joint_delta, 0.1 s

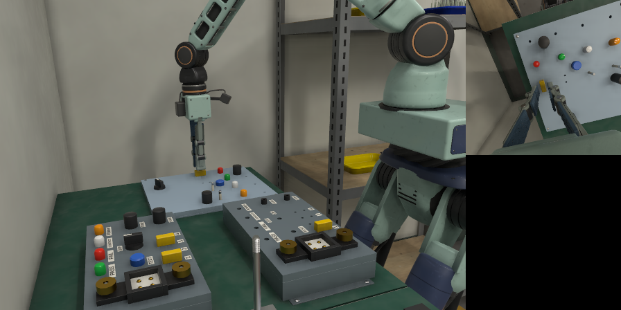R joints 22 46 -16 95 17 42 -45, 475 -285 43, 0 1 -100, 1 100 1, 23. Torso joints 380. Base. Camera 713 704 348, -31 -91 -28, -94 33 -3

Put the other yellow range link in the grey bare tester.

R504512506504504478496500 B500500500
